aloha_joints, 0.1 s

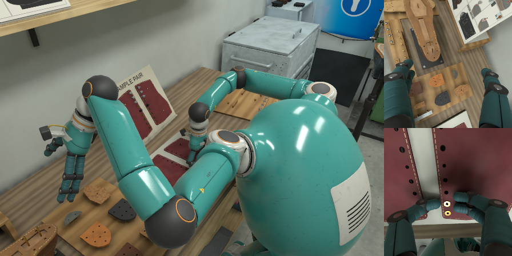R joints 117 14 -77 102 -91 88 5, 306 142 843, 0 0 -100, 31 -95 0, 21, tips 0 -21 130, 12 16 131, -12 17 131. L joints 117 146 -62 119 -94 104 -6, 244 625 1129, 20 54 -82, 98 -7 19, 126, tips 0 75 145, 12 -74 147, -12 -74 147. Torso joints 390. Base. Camera -338 676 1611, 64 -50 -58, -62 -79 0
[2.042, 2.557, -1.075, 2.073, -1.635, 1.822, -0.099, 1.00, 0.000, 0.075, 0.145, 0.012, -0.074, 0.147, -0.012, -0.074, 0.147, 2.044, 0.240, -1.344, 1.784, -1.591, 1.529, 0.090, 0.16, 0.000, -0.021, 0.130, 0.012, 0.016, 0.131, -0.012, 0.017, 0.131, 0.390, 0.000, 0.000, 0.000]

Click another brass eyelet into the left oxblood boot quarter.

[2.042, 2.557, -1.075, 2.073, -1.635, 1.822, -0.099, 1.00, 0.000, 0.075, 0.145, 0.012, -0.074, 0.147, -0.012, -0.074, 0.147, 2.053, 0.243, -1.334, 1.785, -1.580, 1.537, 0.091, 0.15, 0.000, -0.018, 0.130, 0.012, 0.017, 0.131, -0.012, 0.018, 0.131, 0.390, 0.000, 0.000, 0.000]
